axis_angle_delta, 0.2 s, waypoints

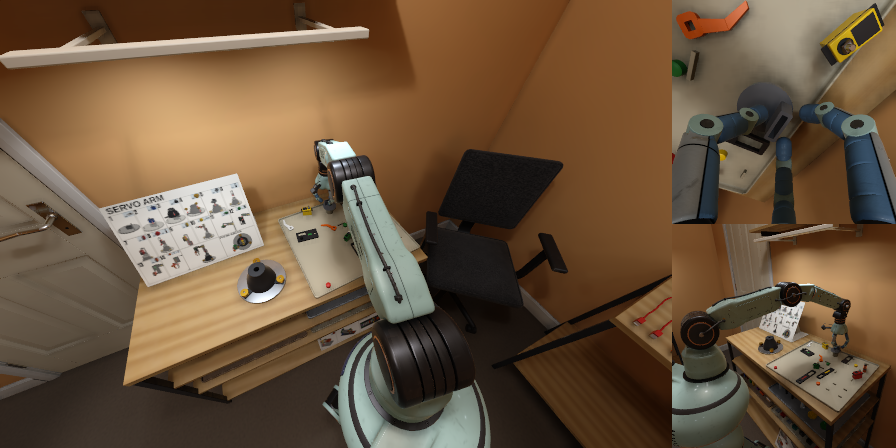R 567 -393 864, 0 -1 -100, 94 -35 1, 36, tips 0 -26 146, 23 13 147, -23 13 147. Base. Head -48 48. Camera 23 151 1553, 45 -50 -74, -74 -67 0

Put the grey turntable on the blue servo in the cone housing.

position: 0.0 0.0 0.0; gripper: 2.7; thumb: 0.0 0.3 0.0; index: -0.5 -0.2 0.0; middle: 0.5 -0.2 0.0
base: 0.0 0.0 0.0
